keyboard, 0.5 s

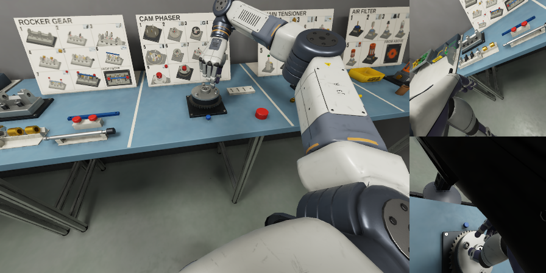R 39 273 542, -1 100 0, -42 0 -91, 12, tips 15 27 124, 15 66 126, 6 43 74, -10 40 66, -22 39 59. L -522 221 17, 0 100 0, 51 0 -86, 96, tips 15 12 123, 21 -106 124, 4 -106 125, -13 -107 122, -28 -104 102. Base. Head -31 46. Camera 385, 0 72 70, 100 0 0

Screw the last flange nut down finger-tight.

R> d4 f19 q10
